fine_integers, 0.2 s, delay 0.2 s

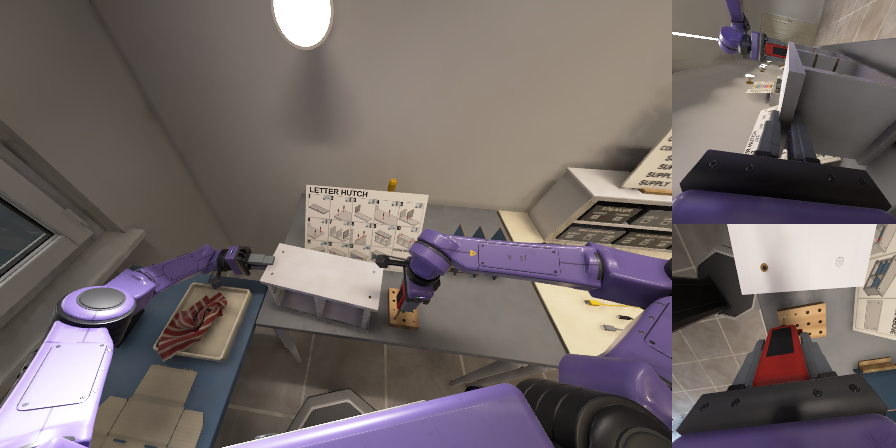R 342 -241 190, 0 2 -100, 95 -30 -1, 46. L 531 119 164, -24 -97 0, 0 0 -100, 16. Base. Head -10 48. Camera 127 -14 759, 66 -12 -74, -17 -98 0
34228,-24129,18975,-25223,-18458,-202,4610,53082,11912,16397,-2546,-20876,20954,1562,0,0,0,-1758,8388

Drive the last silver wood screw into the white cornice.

34328,-24155,18864,-25227,-18444,-191,3602,53088,11914,16285,-2539,-20894,20944,0,-1,0,3,-1751,8389
